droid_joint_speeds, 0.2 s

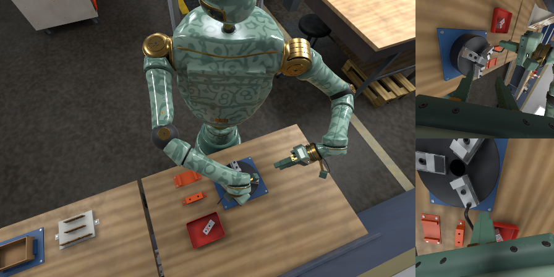R joints 79 -4 -99 64 108 -92 141, 463 60 131, 0 0 -100, 69 73 -1, 0. L joints -5 56 1 123 118 -80 -119, 352 241 224, 20 -74 -64, 17 -62 77, 42. Torso joints 431. Base. Camera 649 -25 1029, -45 -4 -89, -6 100 -1

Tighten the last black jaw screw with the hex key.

[-0.01, 0.18, -0.01, 0.25, -0.08, 0.04, -0.09, 1.00, 0.00, 0.00, 0.00, 0.00, 0.00, 0.00, 0.00, 0.62, 0.000, 0.000, 0.000, 0.00]
